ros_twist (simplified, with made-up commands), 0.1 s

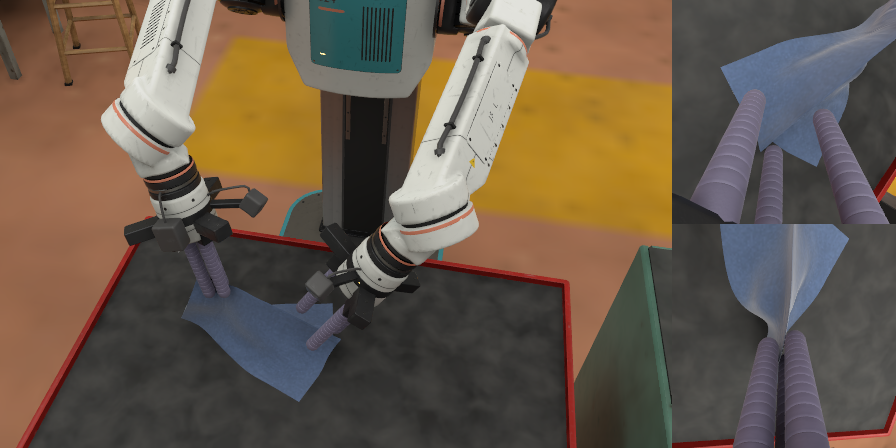R 805 -62 1059, 17 27 -95, 51 80 32, 9. L 815 77 1026, 15 -53 -84, -53 -76 38, 48. Camera 1327 205 1766, -68 -14 -72, -20 98 0

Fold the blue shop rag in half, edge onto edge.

right_twist: {linear: {x: 0.000, y: 0.000, z: 0.000}, angular: {x: 0.00, y: 0.00, z: 0.00}}
right_gripper: {position: 0.000}
left_twist: {linear: {x: 0.007, y: 0.002, z: -0.017}, angular: {x: -0.16, y: 0.02, z: 0.00}}
left_gripper: {position: 0.048}
